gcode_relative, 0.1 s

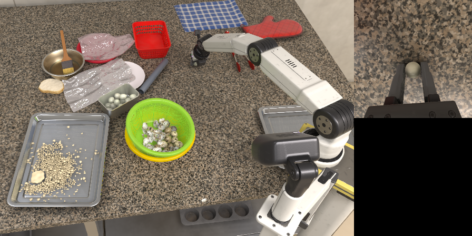R 734 -303 18, 34 -26 -91, -61 -80 0, 23. Camera 105 828 1134, 35 -55 -76, -82 -57 5

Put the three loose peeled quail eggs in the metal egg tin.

G91 G1 X0.0 Y0.0 Z0.0 A0.0 B0.0 C0.0 S20.3
